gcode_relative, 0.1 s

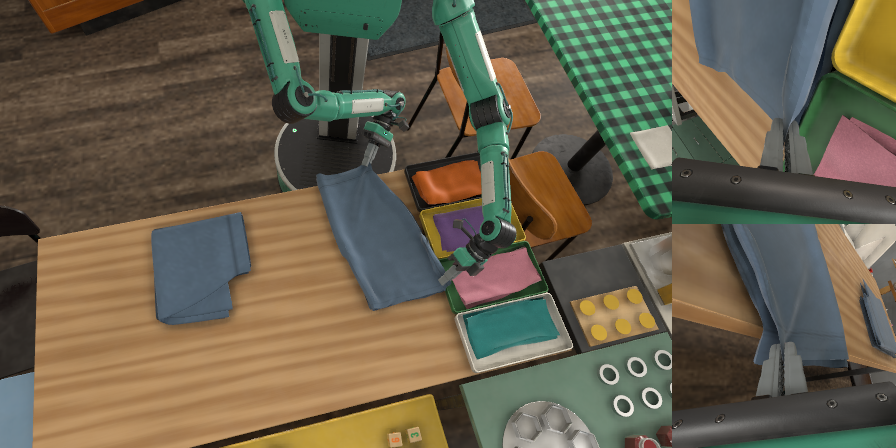R 394 130 23, 85 -26 -46, 27 -55 79, 3. L 769 385 47, 46 -48 -75, -33 69 -64, 4. Base. Camera 1195 80 1293, -41 -2 -91, -12 99 3

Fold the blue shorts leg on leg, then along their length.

T1 G91 G1 X0.1 Y-0.2 Z-0.5 A0.0 B0.0 C0.0 S18.0
T2 G91 G1 X0.2 Y-0.2 Z-0.3 A0.0 B0.0 C0.0 S17.7
